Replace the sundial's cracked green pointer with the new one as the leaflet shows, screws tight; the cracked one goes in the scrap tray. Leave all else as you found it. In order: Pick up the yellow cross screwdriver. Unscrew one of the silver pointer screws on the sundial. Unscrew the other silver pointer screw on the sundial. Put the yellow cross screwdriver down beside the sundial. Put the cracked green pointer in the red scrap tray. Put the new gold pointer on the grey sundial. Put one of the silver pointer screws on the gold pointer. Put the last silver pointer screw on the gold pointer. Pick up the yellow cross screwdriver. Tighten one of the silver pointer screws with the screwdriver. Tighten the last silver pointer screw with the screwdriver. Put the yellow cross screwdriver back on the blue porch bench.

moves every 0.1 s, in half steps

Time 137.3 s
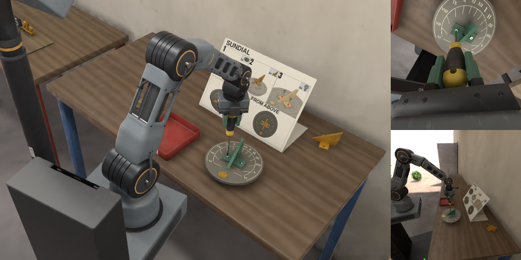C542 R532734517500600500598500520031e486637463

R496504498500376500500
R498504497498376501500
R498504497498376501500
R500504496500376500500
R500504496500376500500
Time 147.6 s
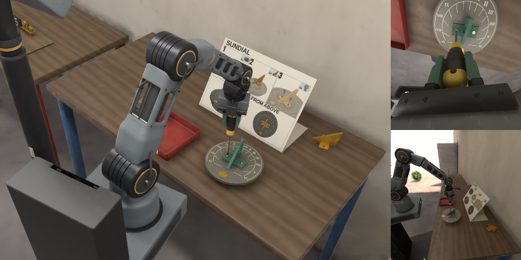C542 R533734517500600500597500476031e486637463

R497504499500376500500
R496504498499374498500
R496504498499376498500
R498504497499376498500
R500504496500376500500
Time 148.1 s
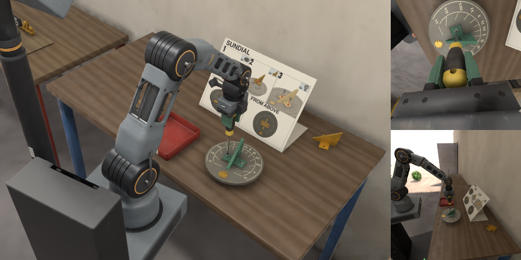C542 R532734516500600500557500582031e486637463

R500504496500374500500
R500506496499374498500
R501506497499376498500
R502504496500384500500
R503506498500424500500
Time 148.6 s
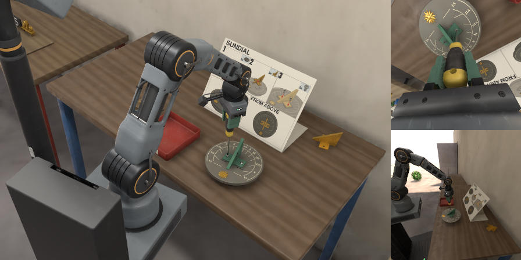C542 R531734515500600500463500593031e485637463

hold
R500506500
hold
R500504500
R500496500500498500500
R500488500500506500500
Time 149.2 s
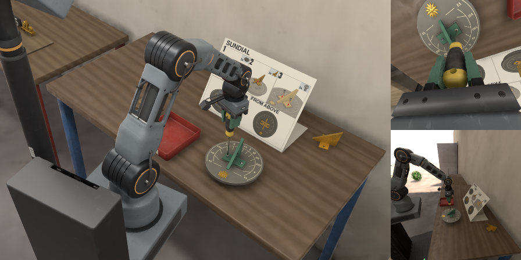C542 R532733515500600500443500582031e485636462

R500488500500548500500
R499494503500594500500
R500500504500616500500
R500500504500620500500
R499498503500622500500
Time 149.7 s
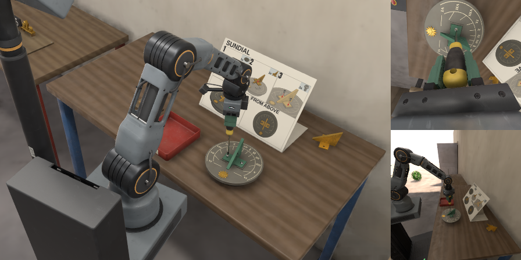C542 R532732516500600500526500596031e485636462

R499498503500622500500
R502500503500622500500
R504500502500622500500
R504500502500622500500
R503498501500622500500
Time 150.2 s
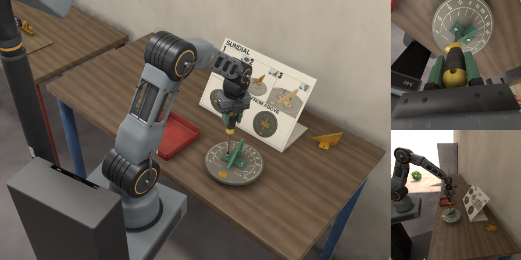C542 R532732517500600500598500521031e485636462

R503498501498624501500
R502500499498622501500
R502500499500622500500
R503500498500622500500
R503498498500622500500
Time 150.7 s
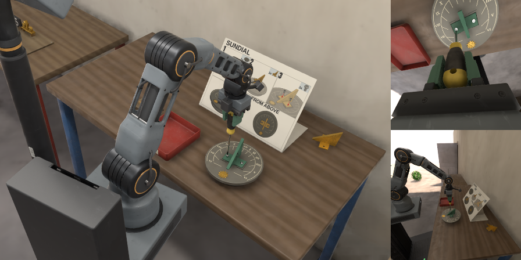C542 R533732516500600500563500422031e486637463

R502500496500622500500
R501500497500622500500
R500500496500622500500
R501500497500624500500
R499498498500622500500
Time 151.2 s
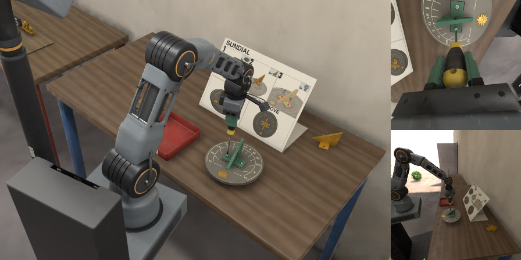C542 R533732515500600500459500409031e486636462

R498498497500622500500
R498502497500614500500
R500508496500574500500
R501514497500522500500
R501512502500456500500
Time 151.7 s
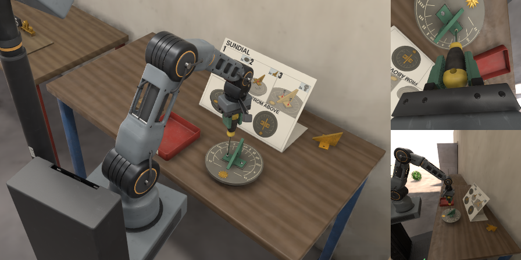C542 R533734515500600500414500449031e486637462

R501506502500406500500
R500504504500382500500
R500504504500376500500
R500502504500376500500
R499502503500376500500
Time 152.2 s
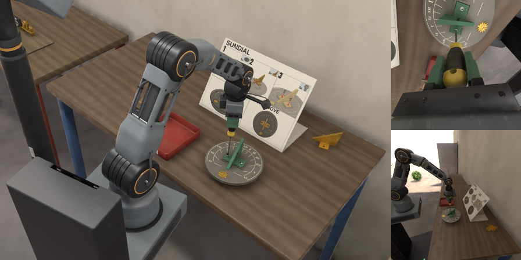C542 R533734516500600500501500400031e486637463

R499502503500376500500
R497504502500376500500
R497502502498376501500
R497502502498376501500
R498502501498376501500
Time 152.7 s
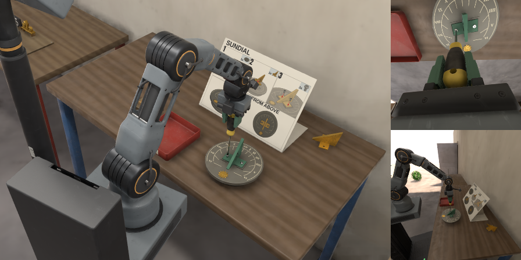C542 R533734516500600500590500456031e486637463

R497502499500378500500
R496502498500378500500
R496502498499378498500
R496504498497378499500
R498504497497378499500
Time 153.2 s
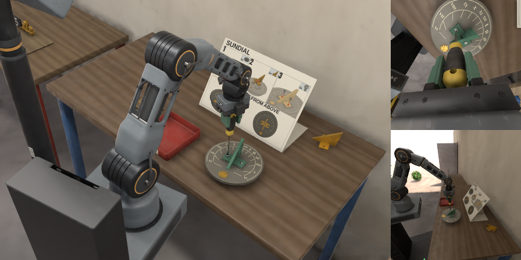C542 R532733516500600500580500560031e486637463

R498504497499376498500
R500504496499378498500
R500504496499378498500
R501504497499378498500
R501504497500376500500
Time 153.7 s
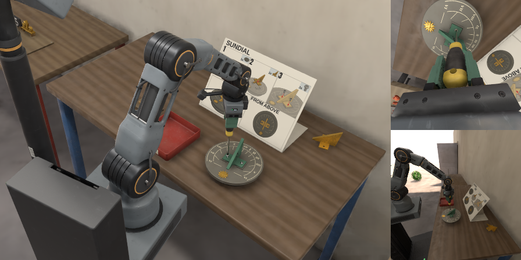C542 R531733516500600500483500598031e485636462

R502504496500384500500
R502504499500426500500
hold
R500504500
R500504500500500500500
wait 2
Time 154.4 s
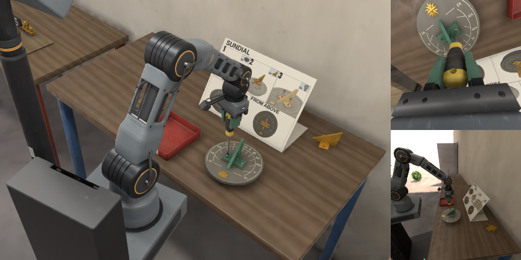C542 R531733515500600500442500581031e485636462

R502496499
R502488499500508500500
R500488500500546500500
R497494502500588500500
R498498504500610500500
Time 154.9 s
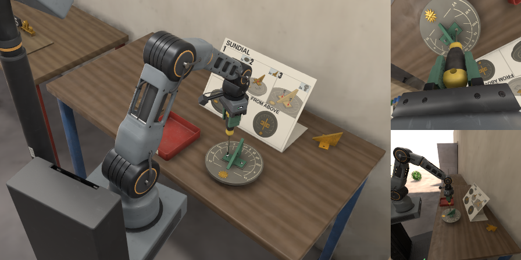C542 R531732515500600500470500595031e485636462

R500500504500614500500
R502498503500614500500
R502500503500612500500
R502498503500612500500
R501500502500614500500
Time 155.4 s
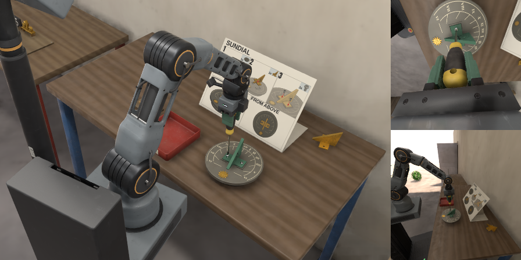C542 R532732516500600500565500576031e485636462

R501500502500614500500
R501500502498612501500
R504498502500612500500
R503500501500614500500
R503500498500614500500
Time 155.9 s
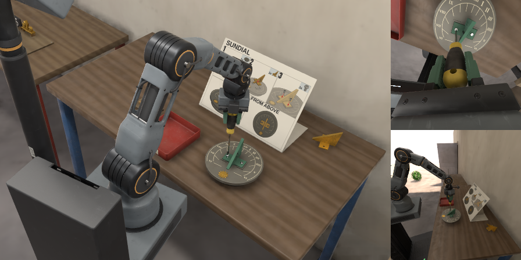C542 R532732517500600500599500484031e485636463

R503500498500614500500
R503500498500614500500
R502500499501606502500
R502508499501568502500
R502514499500520500500
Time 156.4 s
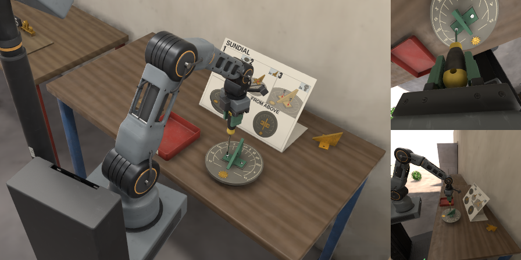C542 R533732516499600500549501413031e486637463

R500512500500460500500
R498510501500414500500
R497510502499390498500
R497510502499384498500
R496510500499384498500
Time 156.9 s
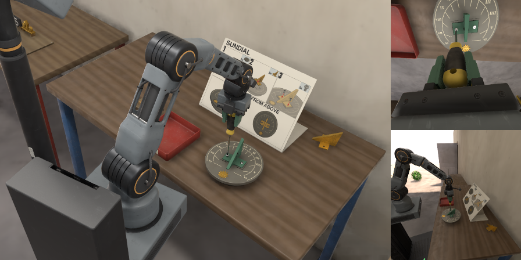C542 R533733516500600500593500463031e486637463

R497510499500384500500
R497510499500384500500
R496510498500384500500
R496510498502384499500
R498510497502384499500
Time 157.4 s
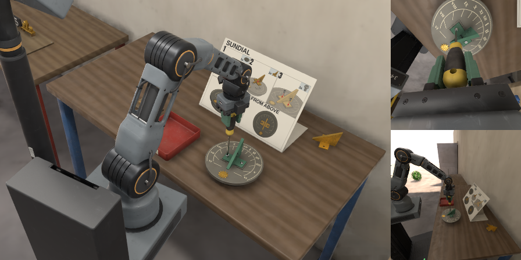C542 R532733516500600500586500551031e485637463

R499510498500382500500
R499510498500382500500
R499510498500384500500
R500510496500384500500
R501510497500384500500
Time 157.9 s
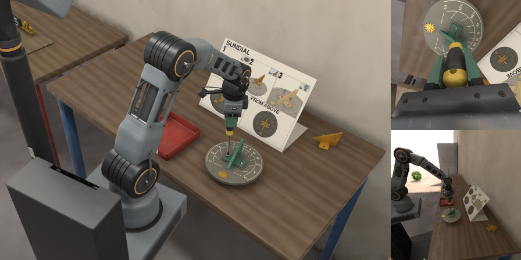C542 R531733515500600500490500600031e485636462

R501510497500392500500
R501510497500430500500
R499510498501470502500
hold
hold
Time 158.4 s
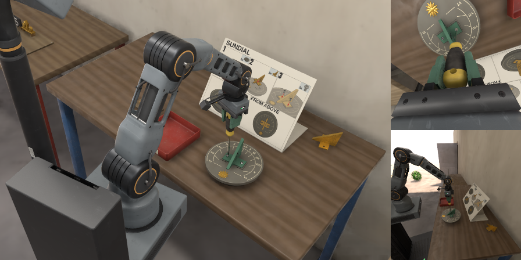C542 R532733515501600500443500582031e485636462

R498502501
R498494501498506501500
R498494501501546502500
R498494501500590500500
R499498503500612500500
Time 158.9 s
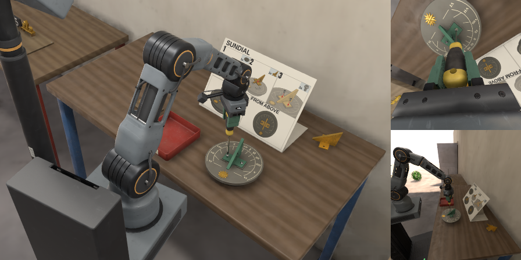C542 R531732515500600500482500598031e485636462

R500500504500616500500
R500500504500618500500
R499500503500618500500
R502500503500618500500
R502500503500610500500
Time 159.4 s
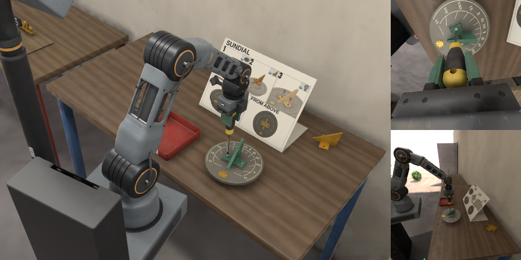C542 R532732516500600500569500572031e485636462

R502506503500570500500
R501514502500520500500
R500512500500458500500
R498506497500410500500
R498506497500386500500
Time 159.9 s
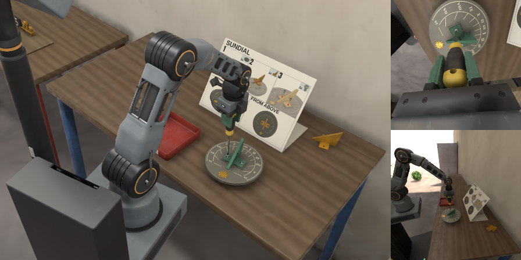C542 R532733516500600500561500579031e485637463

R500506496500382500500
R500504496500380500500
R500504496500380500500
R500504496499380498500
R502504496499390498500
